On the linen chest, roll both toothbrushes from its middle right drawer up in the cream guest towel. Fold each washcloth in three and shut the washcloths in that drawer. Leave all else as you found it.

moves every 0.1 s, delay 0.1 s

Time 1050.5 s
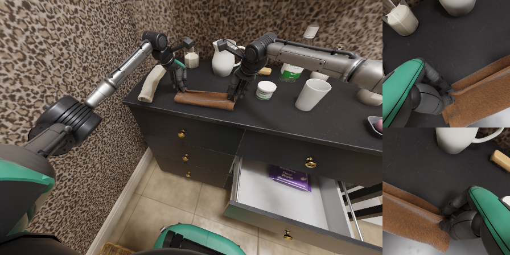C551 R534593369470594482529527592000t514542624i524554627m502552626r488544620l472549610e582533279 L491596386514594468470473408000t516461624i521448626m505449625r487453622l472452609e429561310 E518542

hold
hold
hold
R504500501504501498500t504527487i496481492m502491495r500501500l500501500 L499501503504500499500t503472487i498518492m500506497r500499500l500499500
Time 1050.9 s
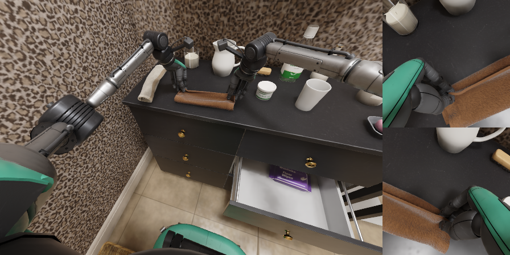C551 R534593370470593481529528592000t514542624i524554627m502552626r488544620l472549610e581534280 L491596386513594467470472409000t516461624i521448626m505449624r487453622l472452609e430561311 E518542

R505501503508500497500t503516493i496488495m502495497r500505501l500504500 L500501505508500498500t501483493i499509496m500502498r500496500l500496500
R505501504510500496500t502498499i499503499m501505499r499514502l499510500e509494496 L500501506511500497500t500501499i500496499m500493500r500490500l499487501
R505500505511500496500t502498501i502499499m501501500r500508501l500504499 L500500506512500497500t499502500i500498499m500496501r500493500l500492500
R505499505511500496500t501492501i501505499m501506499r500508500l500508500 L500499506512500497500t499508501i499490500m500492501r500490500l502494500
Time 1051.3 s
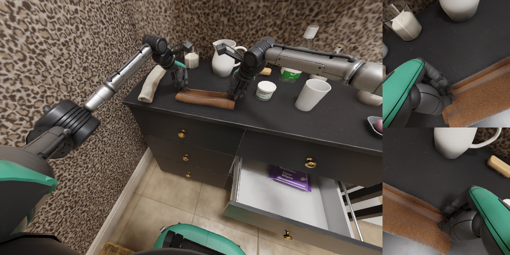C551 R535594372474596492530516594000t516541624i521558627m504555625r488552621l472555610e583533279 L491597388517596477470483406001t516461624i522444626m504445624r487446621l471444610e427563309 E518542

R504499505511500496500i500500498m500503500r500504500l500504500 L501499506512500496500t498506501i499495499m500497501r500496500l501497499
R502497505510500497500t499488500i500507498m500508500r500509500l500507500 L503497506510500496500t499509500i499492499m500493500r500492500l500493500
R502496505508500497500t499498500i500501500m500502500r500504501l500503500 L502495505508500497500t500502500i500500499m500499500r500498500l499496500
R501492504t500495500i500506501m500506500r500507500l500507500 L502491503t500505500i500495500m500494500r500493500l500492500
